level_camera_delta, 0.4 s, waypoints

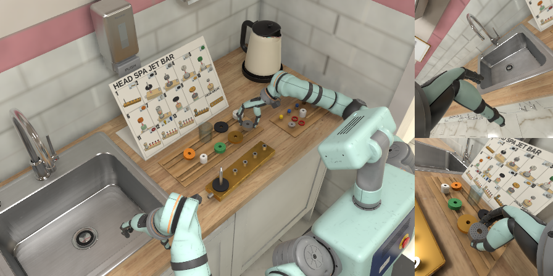R 137 1054 1053, -12 94 -32, -93 1 37, 34, tips 13 15 104, 20 61 105, 6 61 105. L -147 846 470, -1 100 0, 93 1 -38, 81, tips 13 10 103, 18 -89 104, 3 -90 105. Base. Camera 1118, -1 73 68, 100 1 0

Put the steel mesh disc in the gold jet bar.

R461463422499480500486t501517497i499492498m500491498 L499500500 B500500500
